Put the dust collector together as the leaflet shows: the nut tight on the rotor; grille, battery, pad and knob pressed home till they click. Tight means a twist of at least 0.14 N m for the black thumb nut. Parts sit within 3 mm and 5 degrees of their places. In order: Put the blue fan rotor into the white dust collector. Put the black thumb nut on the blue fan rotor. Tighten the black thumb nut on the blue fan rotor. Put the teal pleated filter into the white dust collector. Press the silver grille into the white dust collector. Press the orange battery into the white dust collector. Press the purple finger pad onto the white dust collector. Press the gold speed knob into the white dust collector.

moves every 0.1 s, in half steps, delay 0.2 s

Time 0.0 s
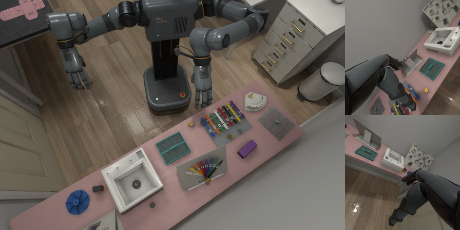C568 R409686379500600500520500402096t517487622i529606624m506607625r482607621e382706456 L533678355500600500480500598096t517513622i529394623m506393625r482393621e597653431

hold
R500496500 L500496500
R500486500e500486500 L500486500e500486500
R500472500e500472500 L500472500e500472500
R501460502e500460500 L501460502e500462500
R501450502e499454496 L501450502e498456501
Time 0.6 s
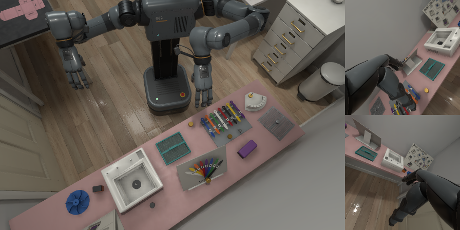C568 R409683378500600500520500402096t517487622i529606624m506607625r482607621e382702456 L533675355500600500480500598096t517513622i529394623m506393625r482393621e597650431

R500450500e499452496 L500450500e498454501
R500456500e499458498 L500458500e500458500
R500460500e500460500 L500462500e500460500
R500460500e500460500 L502460499e500460500
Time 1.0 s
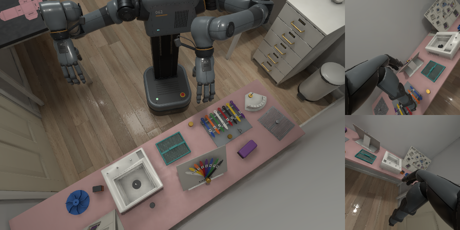C568 R409672379500600500520500402096t517487622i529606624m506607625r482607621e382693455 L533665355500600500480500598096t517513622i529394623m506393625r482393621e597640431

R500460500e500460500 L502458499e500460500
R501460502e500460500 L500458500e500460500
R501462502e500462500 L500462500e500462500
R500464500e500464500 L500464500e500464500
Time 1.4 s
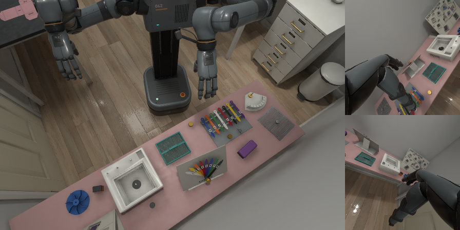C568 R409664379500600500520500402096t517487622i529606624m506607625r482607621e382684455 L533656355500600500480500598096t517513622i529394623m506393625r482393621e597632431

R500466500e500464500 L500466500e502464499
R500462500e500462500 L500462500e500462500
R500462500e500462500 L501462502e500462500
R500466500e501466502 L501468502e502464499
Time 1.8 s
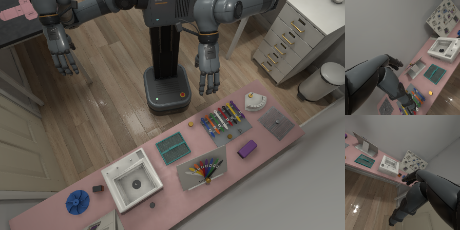C568 R409656379500600500520500402096t517487622i529606624m506607625r482607621e382676455 L533648355500600500480500598096t517513622i529394623m506393625r482393621e597624431

R500478500e502476506 L500480500e504472499
L500492500
hold
hold
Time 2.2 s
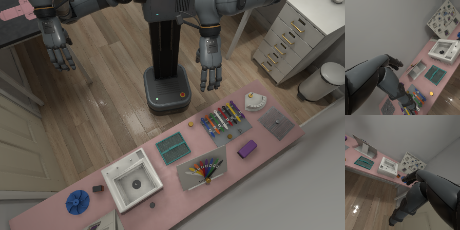C568 R409651379500600500520500402096t517487622i529606624m506607625r482607621e382670456 L533643355500600500480500598096t517513622i529394623m506393625r482393621e597618431

hold
hold
B500500499
B501500493
B502500481
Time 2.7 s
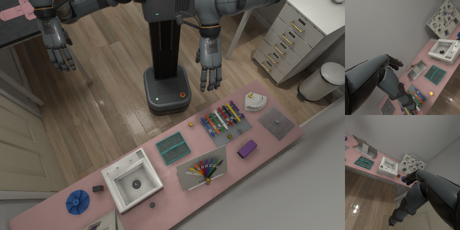C568 R409651379500600500520500402096t517487622i529606623m506607625r482607621e382671456 L533643355500600500480500598096t517513622i529394623m506393625r482393621e597618431

R498500501 B503500468
L496500499 B503500457
B504500448
R497500503 L496498501 B505500440
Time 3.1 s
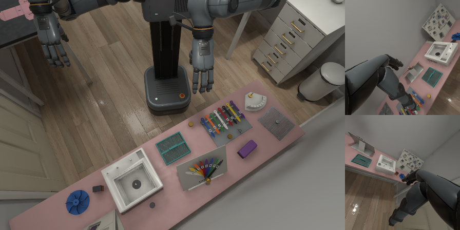C568 R400651385500600500511501401096t517487622i529606623m506607625r482607621e379671465 L522643352499600500488500599096t517513622i529394623m506393625r482393621e592618423

L498498501 B506500433
B506500427
L498500501 B507499423
R499500502 B507499421
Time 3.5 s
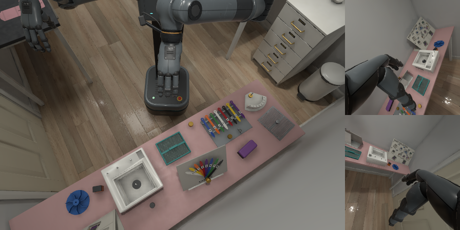C568 R380651405500600500492500400096t517487622i529606623m506607625r482607621e375671487 L493643348500600500507500600096t517513622i529394623m506393625r482393621e575618404

B507499421
B507499422
B507499425
B506499430
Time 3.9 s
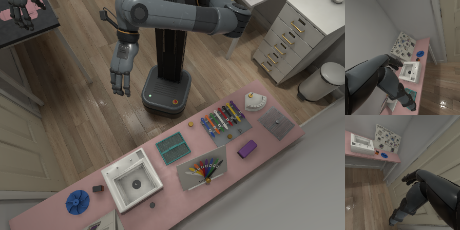C568 R361651433500600500469500405096t517487622i529606623m506607625r482607621e376671514 L457643352500600500531500595096t517513622i529394623m506393625r482393621e551618386

B505500437
B505500445
R502498499 B504500454
L503500497 B503500465
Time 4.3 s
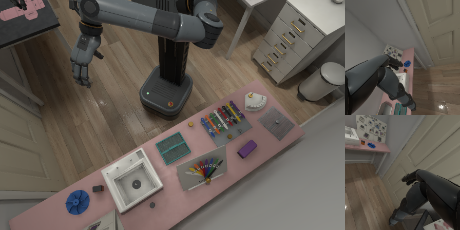C568 R352651459500600500451500413096t517487622i529606623m506607625r482607621e382671535 L430643360500600500548500588096t517513622i529394623m506393625r482393621e528618376

B502500476
R503498497 B501500487
R503498495 L506500498 B503500496
B510500501
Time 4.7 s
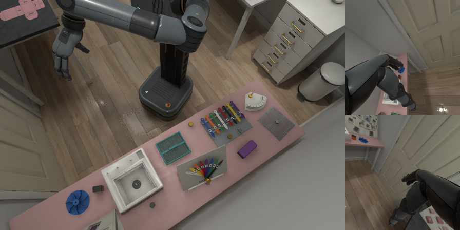C568 R349651470500600500444500417096t517487622i529606623m506607625r482607621e385671544 L419643365500600500555500583096t517513622i529394623m506393625r482393621e519618373

B520500502
B531500501
B541500501
L493504492 B549500501
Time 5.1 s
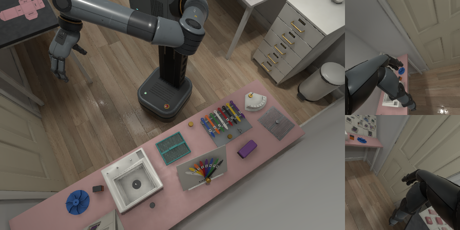C568 R346650464500600500444500417096t517487622i529606623m506607625r482607621e380671537 L416643360499600500555501583096t517513622i529394623m506393625r482393621e515618367

B555500500
B561500500
B565500500
B567500500
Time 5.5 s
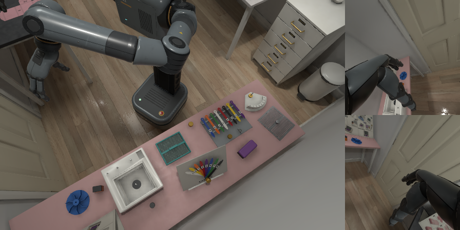C568 R332651444500600500444500417096t517487622i529606623m506607625r482607621e367671518 L403643339500600500555500583096t517513622i529394623m506393625r482393621e502618347

B566500500
B564500501
B561500501
B556500500
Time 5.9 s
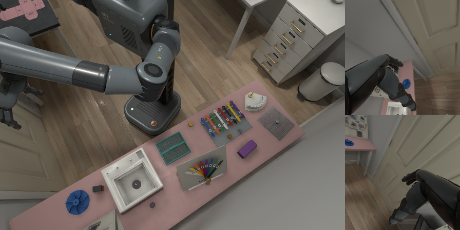C568 R315651419500600500444501417096t517487622i529606623m506607625r482607621e351671494 L386644315500600500555500583096t517513622i529394623m506393625r482393621e486618324

B548500500
B540500500
B530500500
B520500500
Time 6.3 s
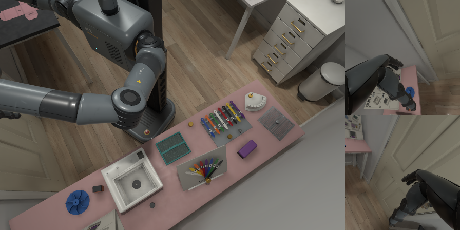C568 R303651401500600501444501417096t517487622i529606623m506607625r482607621e339670476 L374644296500600500555500583096t517513622i529394623m506393625r482393621e474618306

B509500500
B502500503
B500500510
B501500520
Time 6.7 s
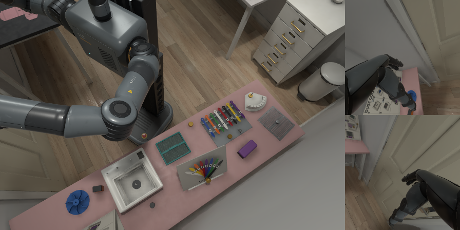C568 R301651397500600501445501417096t517487622i529606623m506607625r482607621e336670471 L372643292500600500555500584096t517513622i529394623m506393625r482393621e471618301

R501502496 L501502496 B502500529
R500502492 B503500538
L503502495 B504500545
B505500552
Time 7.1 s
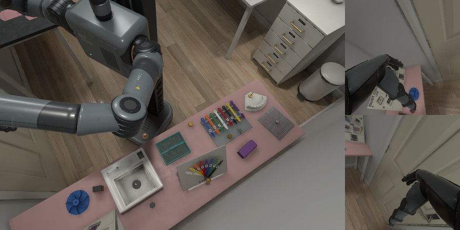C568 R302651384500600500451500413096t517487622i529606623m506607625r482607621e332671461 L381643286500600500548500588096t517513622i529394623m506393625r482393621e480618303

R504498501 L504498501 B506500558
B506500565
R501500496 B506500570
B506500575
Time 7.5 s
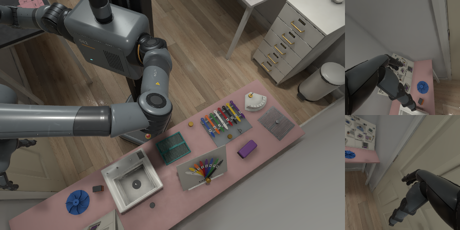C568 R309651358500600500467500406096t517487622i529606623m506607625r482607621e325671438 L404643274500600500532500595096t517513622i529394623m506393625r482393621e498618307

B507500579
B508500582
B508500583
L502500499 B507500584
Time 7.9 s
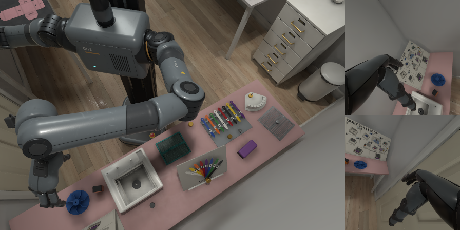C568 R325651324500600500489500401096t517487622i529606623m506607625r482607621e322670406 L437643264500600500510500600096t517513622i529394623m506393625r482393621e521618318

B507501585
B508501584
B508501581
B507500577
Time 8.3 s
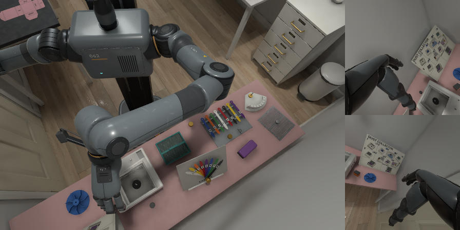C568 R351651293500600500514500401096t517487622i529606623m506607625r482607621e327670372 L474643263500600500485500599096t517513622i529394623m506393625r482393621e542618336

B506500573
B506500568
B506500563
B505500556
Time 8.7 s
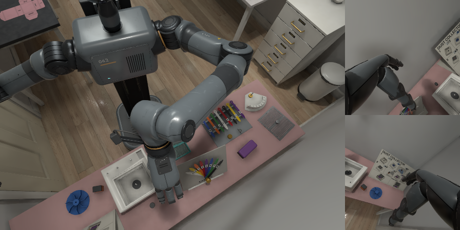C568 R380651271500600501536501407096t517487622i529606623m506607625r482607621e339670343 L506643269500600500464500593096t517513622i529394623m506393625r482393621e556618355

L498500501 B505500549
B504500541
R496500501 B503500533
L496498499 B502500524
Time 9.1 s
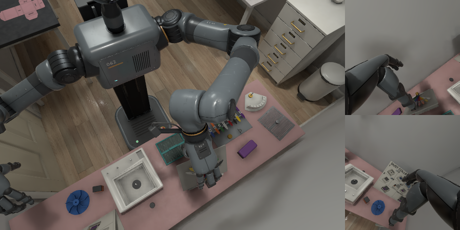C568 R402651260500600500550501413096t517487622i529606623m506607625r482607621e351670325 L527643278500600500450500587096t517513622i529394623m506393625r482393621e563618370

B502500515
R496500501 B501500507
R496500501 L498500499
hold
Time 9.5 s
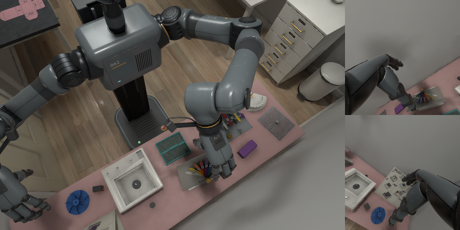C568 R409651258500600500554500416096t517487622i529606623m506607625r482607621e355670320 L533643281500600500445500584096t517513622i529394623m506393625r482393621e565618376

hold
hold
hold
hold
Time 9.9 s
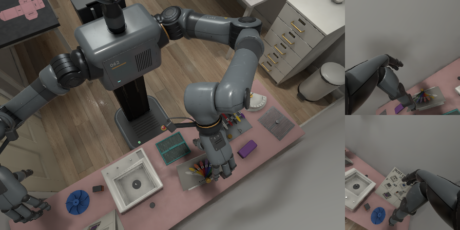C568 R409651258500600500554500416096t517487622i529606623m506607625r482607621e355671320 L533643281500600500445500584096t517513622i529394623m506393625r482393621e565618375

hold
Rr501485501
Rr504457493
Rr505438466
Rr503451449
Rr501477457
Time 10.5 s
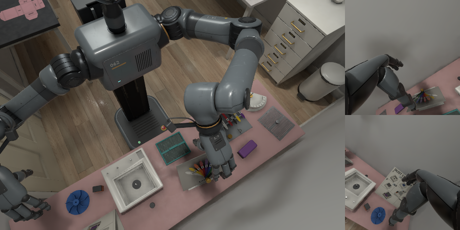C568 R409651258500600500554500416096t517487622i529606623m506607625r485576619e355671320 L533643281500600500445500584096t517513622i529394623m506393625r482393621e565618375

hold
Rr500499493
Rt500501501i500499501m500498500r500500496
R498514499500498500500t500507502i499493501m500493500e493502512
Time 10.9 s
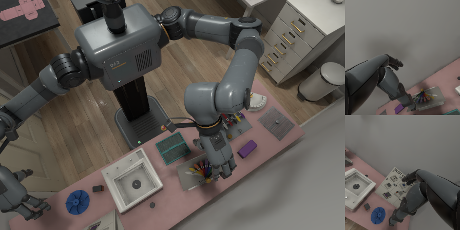C568 R409651258500600500554500416096t517487622i529606623m506607625r487540570e355671320 L533643281500600500445500584096t517513622i529394623m506393625r482393621e565618375

R496532495500494500500t500511502i499489501m500488500e485506527
R492556494500490500500t500510501i499486500m500488500
R487574491500488500500t500511500i499488500m500488500
R486582489500486500500t500510500i499488500m500488500
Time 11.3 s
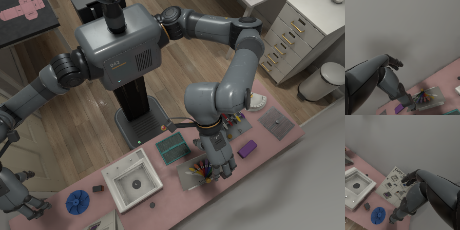C568 R408656257500600500556500417086t517495624i528596625m506598625r487540567e353673324 L533643281500600500445500584096t517513622i529394623m506393625r482393621e565618375

R486582489500484500500t500511500i499494500m500488500e499540540
R486582489500484500500t500505500i500495500m500495500
R488584489500486500500t500504500i500497500m500496500
R488584489500486500500t500503500
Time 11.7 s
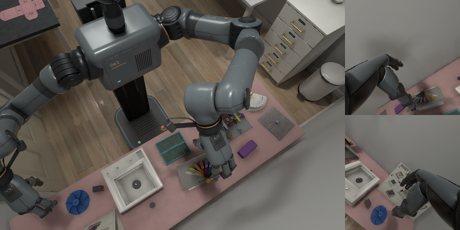C568 R405673255500600500565501424060t517508624i527584625m506583625r487540567e354682332 L533643281500600500445500584096t517513622i529394623m506393625r482393621e565618375

R489582491500486500500t500504500
R488582489498486501500t500504500i500497500m500497500r500500499
R487584485498486501500t499500500i500499500m500499500r500501500
R487582485500486500500t500501500m500501500
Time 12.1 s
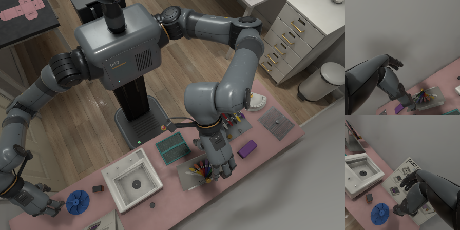C568 R403692252500600501573501432053t517511624i527581625m506581625r487540567e355688339 L533643281500600500445500584096t517513622i529394623m506393625r482393621e565618375

R488580487500486500500i500501500m500501500
R488582487500484500500m500501500
R488580489500484500500r500499500
R491572490498488501500
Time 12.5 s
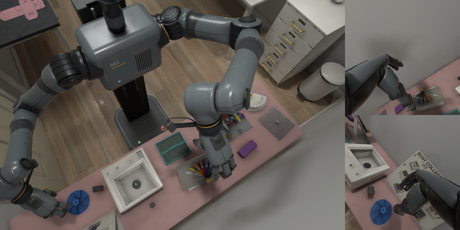C568 R400710249500600501580501440052t517513624i527580625m506581625r487541567e357692341 L533643281500600500445500584096t517513622i529394623m506393625r482393621e565618375

R491562492498490501500
R494548493500492500500
R497534497500494500500
R498518499
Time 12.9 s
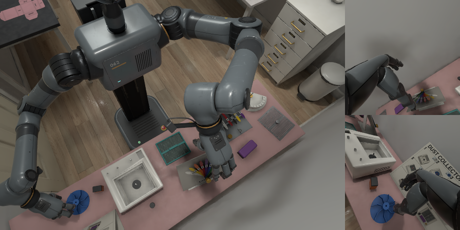C568 R398725247500600500585500448052t517513624i527581625m506581625r487540567e358694341 L533643281500600500445500584096t517513622i529394623m506393625r482393621e565618375

R500506500
R500500500
hold
hold
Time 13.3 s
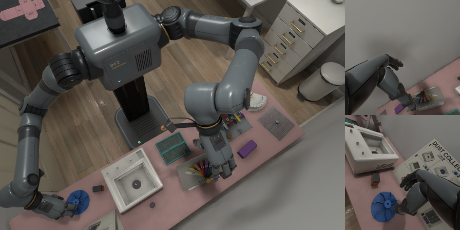C568 R398728247500600500586500450052t517513624i527581625m506581625r487540567e359695342 L533643281500600500445500584096t517513622i529394623m506393625r482393621e565618375

hold
R498512501t500501500i500499500m500499500
R499524502t500508499i500496500m500496499r500500499
R497538503500502500500t500502500i500498500m500498500r500501500
R497548503t500508499i500496499m500496499r500500499
R499554502500502500500t500498500i500501500m500500501r500500501
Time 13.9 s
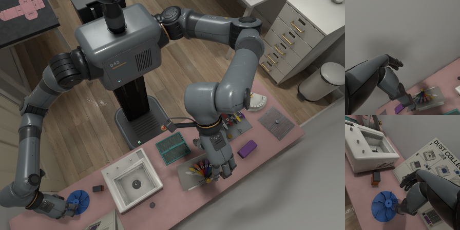C568 R397732247500600500586500449046t517516623i526579625m506579624r487540566e359696343 L533643281500600500445500584096t517513622i529394623m506393625r482393621e565618375

R500554500500504500500i500501500
R500548500
R500540500
R501530502
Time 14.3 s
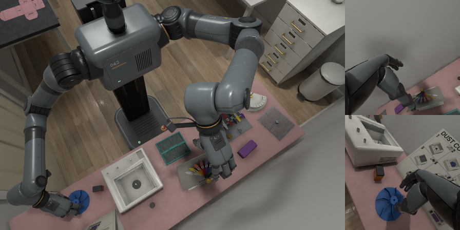C568 R397743247500600501585501448045t517516623i526578624m506578625r487540567e362699344 L533643281500600500445500584096t517513622i529394623m506393625r482393621e565618375

R501520502
R500510500
hold
R500500500
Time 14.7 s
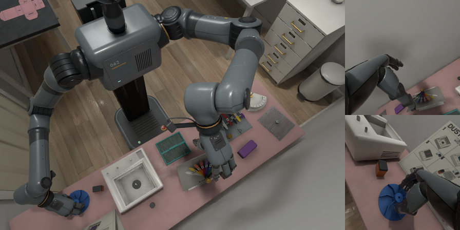C568 R397749247500600501585501448046t517516623i526578624m506578625r487540567e363700344 L533643281500600500445500584096t517513622i529394623m506393625r482393621e565618375

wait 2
R500502500
R500504500
R502506499
R502508499
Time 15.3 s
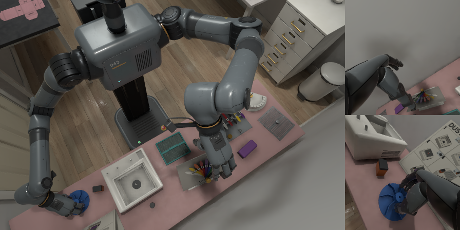C568 R397750247500600500585500448046t517516623i526578624m506578625r487540567e363700344 L533643281500600500445500584096t517513622i529394623m506393625r482393621e565618375

R502510499
R499510498
R499508498
R501500502
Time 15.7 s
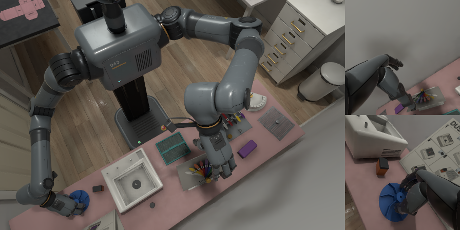C568 R397751247500600500585500448046t517516623i526578624m506578625r487540567e363700344 L533643281500600500445500584096t517513622i529394623m506393625r482393621e565618375

hold
hold
hold
R498500501
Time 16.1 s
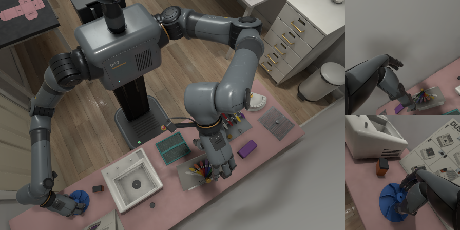C568 R398751247500600500585500448046t517516623i526578624m506578625r487540567e363700344 L533643281500600500445500584096t517513622i529394623m506393625r482393621e565618375

hold
Rm500499499
R500500500500498500500t500509500i500496500m500495499r500500498
R500500500500494500500t501521496i499490499m500489497r500500497
R499500498500492500500t503532491i499484497m500484495r500500497
R499500498500492500500t500495501i500500501m500501501r500500501
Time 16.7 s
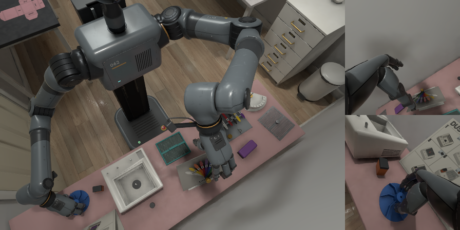C568 R397751247500600500586500449040t517520623i526577624m506576624r487540566e363700344 L533643281500600500445500584096t517513622i529394623m506393625r482393621e565618375

R499498498500492500500t499485503m500506502
R500500500500492500500t499482503i501506501m500507502
Rt499492501i500502500
R500502500500498500500t500499500m500501500
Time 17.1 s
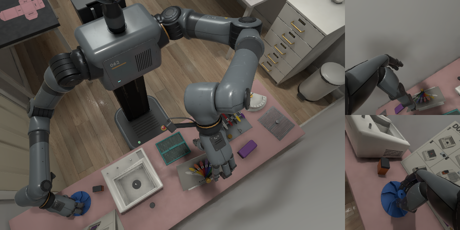C568 R397751246500600500589500454036t517522623i526574625m506573624r487540566e363699342 L533643281500600500445500584096t517513622i529394623m506393625r482393621e565618375

R500504500500498500500
R500506500m500499500
Rt500501500
R500504500
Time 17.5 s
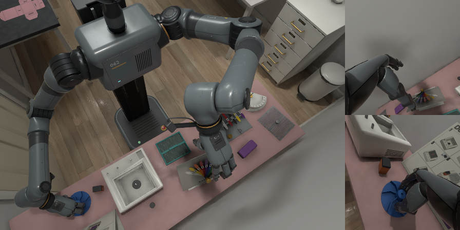C568 R397752246500600500590500456041t517518624i526575625m506576624r487540566e363699342 L533643281500600500445500584096t517513622i529394623m506393625r482393621e565618375

hold
hold
hold
Rt500505500i499494500m500495500
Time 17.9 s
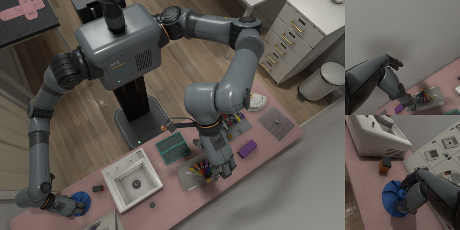C568 R397753246500600500590500456040t517518624i526575625m506575624r487540567e363700341 L533643281500600500445500584096t517513622i529394623m506393625r482393621e565618375

hold
Rt500505500i499494500m500495500
Rt500505500i499494500m500495500
Ri499494500m500495500
Rt500505500i499494500m500495500
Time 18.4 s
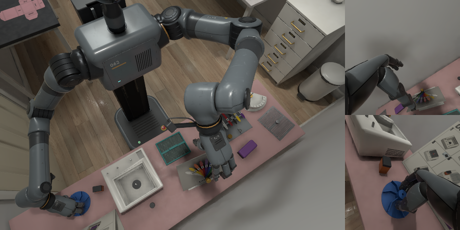C568 R397753246500600500590500456030t517523624i526569625m506570624r487540567e363700341 L533643281500600500445500584096t517513622i529394623m506393625r482393621e565618375

Rt500505500i500499500m500495500
Rt500503499i500497499m500499499
Rt501510497i499493498m500497498r500500498
Rt502517495i499489497m500494497r500500497
Rt502519494m500492497
R500492500i499489497r500500497
